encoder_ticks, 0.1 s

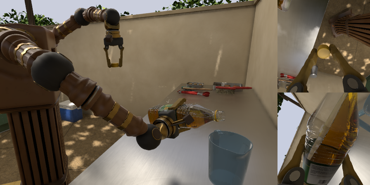R joints 70 63 66 60 -122 53 109, 603 -467 1084, 87 49 0, 12 -21 -97, 88. L joints 124 -15 69 67 -49 -78 153, 419 -149 1253, 0 0 -100, -99 15 0, 34. Torso joints 581. Camera 260 -971 1329, 31 92 -26, 95 -33 -3
2847,2767,2794,2734,656,2648,3293,88,3454,1873,2830,2810,1496,1158,3793,34,581

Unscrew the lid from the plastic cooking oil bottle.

2861,2773,2784,2745,655,2642,3339,79,3455,1874,2830,2814,1496,1160,3795,24,581
